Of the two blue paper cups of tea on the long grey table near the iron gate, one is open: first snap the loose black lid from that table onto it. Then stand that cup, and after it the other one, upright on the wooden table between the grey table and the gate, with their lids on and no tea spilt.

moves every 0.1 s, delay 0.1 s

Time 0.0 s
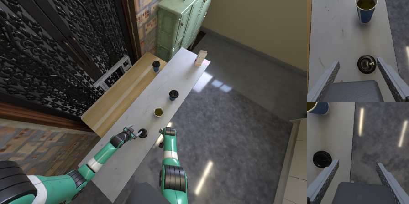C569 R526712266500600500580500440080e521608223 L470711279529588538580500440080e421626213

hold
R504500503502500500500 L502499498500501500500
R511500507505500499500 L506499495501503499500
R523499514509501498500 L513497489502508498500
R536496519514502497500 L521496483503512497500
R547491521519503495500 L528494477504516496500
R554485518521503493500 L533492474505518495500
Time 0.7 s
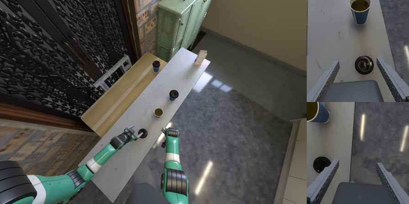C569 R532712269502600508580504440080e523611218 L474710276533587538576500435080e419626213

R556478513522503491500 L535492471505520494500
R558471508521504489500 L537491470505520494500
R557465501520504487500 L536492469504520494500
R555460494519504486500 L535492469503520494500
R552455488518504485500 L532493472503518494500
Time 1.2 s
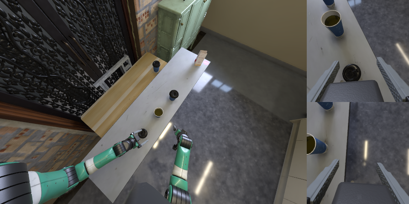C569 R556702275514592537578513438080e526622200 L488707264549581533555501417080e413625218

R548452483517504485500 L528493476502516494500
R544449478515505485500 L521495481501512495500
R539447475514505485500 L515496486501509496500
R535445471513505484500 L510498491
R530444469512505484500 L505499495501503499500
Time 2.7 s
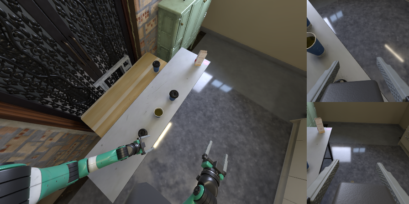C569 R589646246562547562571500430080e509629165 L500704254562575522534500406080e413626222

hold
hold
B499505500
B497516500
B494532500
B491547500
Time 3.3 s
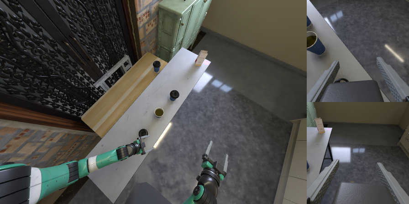C569 R583647243562547563571500430080e504630161 L495705250562575522534500406080e408627218

B489557500
B488561501
B488558501
B490549500
B493535500
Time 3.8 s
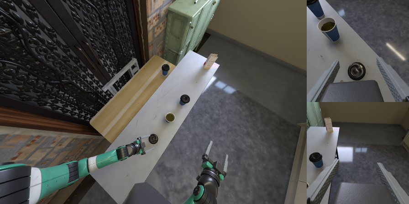C569 R581648243562547563571500430080e504630160 L492706250562576523534500406080e408627217

B497518500
hold
hold
hold
hold
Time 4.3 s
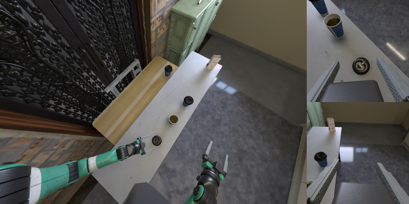C570 R586648241561547564572500431080e507631158 L497706247561575524536500407080e410628214

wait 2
R500502500 L500502500
R500506500e500506500 L500506500e500506500
R500513500e500513500 L500512500e500513500
R500520500e500521500 L500519500e499521500
R500525500e500525500 L500525500e500525500
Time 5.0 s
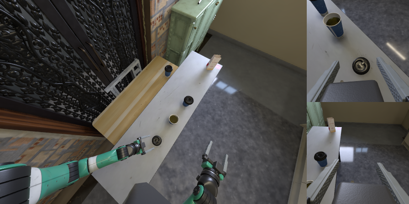C570 R586650241561547564572500431080e507632158 L497708247561575524536500407080e410629214

R500531500e499527499 L500531500e502527501
R500533500e499527499 L500533500e503528501
R500532500e499527499 L500532500e502528501
R500528500e500527500 L500529500e501527500
R500527500e500527500 L500527500e500527500
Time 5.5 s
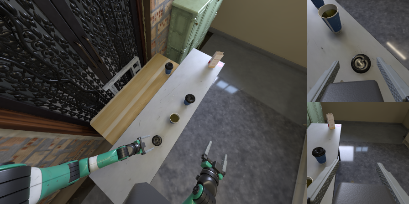C570 R587654238562547562571500429080e506634156 L498711246562575522534500406080e411631215

R500525500e500527500 L500525500e499527500
R500526500e500527500 L500526500e499527500
R500526500e500527500 L500527500e500527500
R500527500e500527500 L500528500e501527500
R500526500e500527500 L500526500e500527500
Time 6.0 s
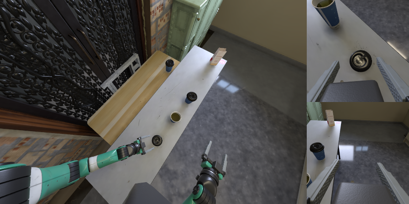C568 R583650242562547562571500429080e502631161 L494708250562576522534500406080e407629219

R500528500e500527500 L500527500e500527500
R500527500e500527500 L500527500e500527500
R500526500e500527500 L500526500e500527500
R500525500e500527500 L500525500e499527500
R500526500e500527500 L500526500e499527500
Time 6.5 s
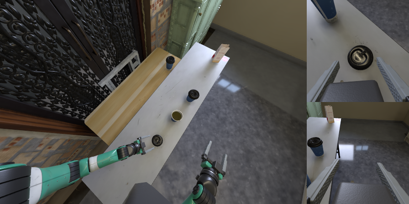C569 R587650243563547562571500429080e505631162 L498708251562575522533500406080e411628221

R500527500e500527500 L500527500e500527500
R500526500e500527500 L500526500e500527500
R500522500e501527501 L500522500e498526499
R500517500e501523501 L500517500e497522499
Re501515501
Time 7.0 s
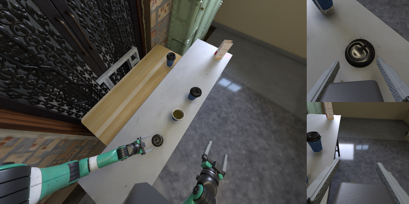C569 R585652246562547562571500430080e504633165 L496710254562576522534500406080e409630223

hold
R500501500
hold
hold
hold
L508502502
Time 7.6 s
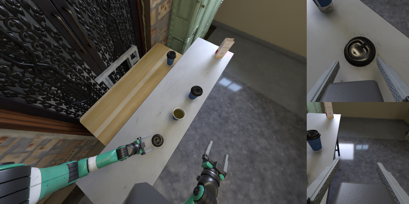C569 R583645241563547562571500429080e502628161 L495703249562575522533500406080e407625218

L518503505
L533505509
L542506511
L541507511
L534509509
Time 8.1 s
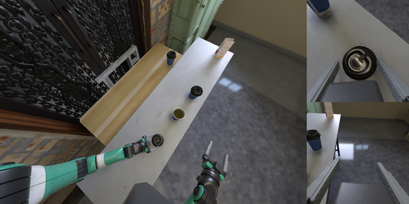C569 R583645241563547562570500429080e502628160 L505705252562575522533500406080e415627222

L523512506
L513514503
L504514500
L497512498
L492508497
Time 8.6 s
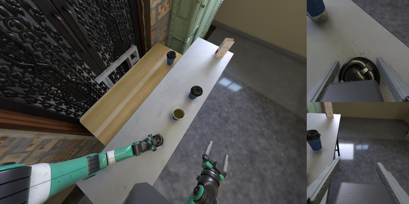C569 R583645241563547562571500429080e502628160 L513710254562575522533500406080e426628225

L490504497
hold
L496500499
hold
L500500499500500500493
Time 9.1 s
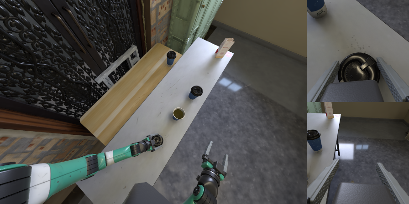C569 R583645241563547562571500429080e502628161 L510711253562575522533500406080e425628225

hold
hold
hold
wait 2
L500493501
L502483503
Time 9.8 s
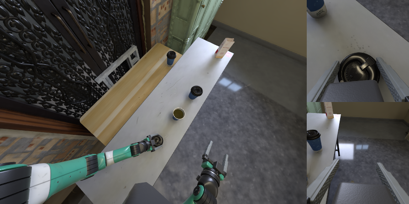C569 R583645241563547562571500429080e502628161 L510711253562575522533500406078e425628225

L507469509501499498500
L513458516502498496500
L520450523503497493500
L523446528503496492500
L526445531503495492500
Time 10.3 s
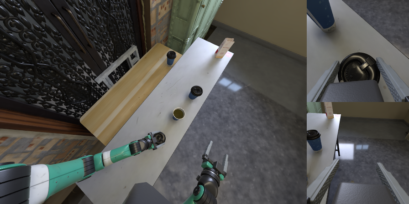C569 R583645241562547562571500429080e502628161 L514699257564573524535500406078e422628224

L528445534503495493500
L531450537502494495500
L534456541502494496500
L537466545501494499500
L538475548500493502500
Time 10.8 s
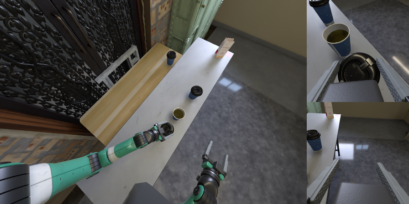C569 R583645241563547562571500429080e502628160 L527675273568566532542500409078e429628226

L539486550498493505500
L538494549496493507500
L535501544496494507500
L529505538496495507500
L522506528497496506500
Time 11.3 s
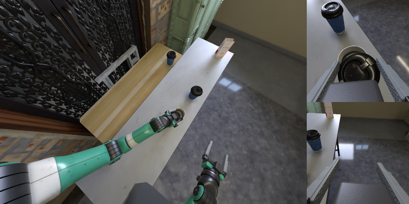C569 R583645241563547562570500429080e502628160 L543671293560572535551500414078e451623239

L515505520497497504500
L509502511
hold
L501500501500500501500
hold
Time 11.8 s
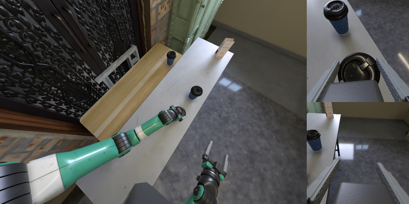C569 R583645241563547562571500429080e502628160 L549672300556575535553500415078e463616247

hold
L502506500
L503512501
L503515501
L502514501
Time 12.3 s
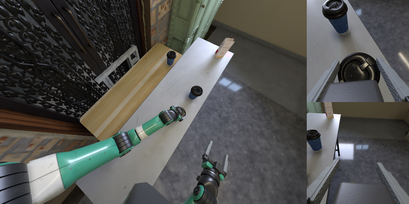C569 R583645241563547562571500429080e502628161 L549674300555576535553500415078e464615247

L500512500
L500511500
L499512499
L498513498
hold
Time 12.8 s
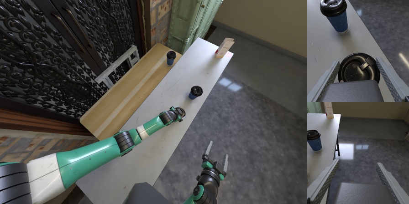C569 R583645241563547562571500429080e502628160 L550678301556575535553500415078e465614248

L497510498
hold
L497509497
L497506498
L497502498
